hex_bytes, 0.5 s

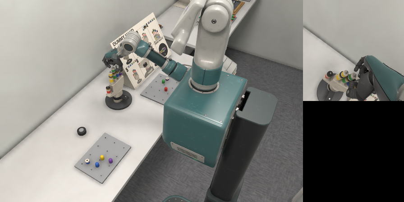R -189 823 1023, -3 100 2, -85 -4 52, 17, tips 17 24 107, 17 70 108, 6 43 72, -10 41 62, -21 39 57. Base. Camera 1809, 0 71 70, 100 0 0

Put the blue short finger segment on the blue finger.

8088047A0800800800D2680080080080080080080180180D8017F481D7FA80180E800800800
